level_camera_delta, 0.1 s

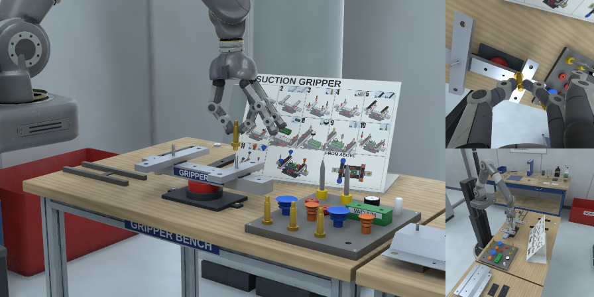R 29 366 1751, 5 100 -2, 95 -5 -31, 7, tips 0 -16 175, 30 106 172, 0 15 177, -30 99 175. Base. Camera 555, 0 24 97, 100 1 0

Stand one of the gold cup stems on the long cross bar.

R468496552500500500493t500514494i500504497m500479490r500500500 B500500500
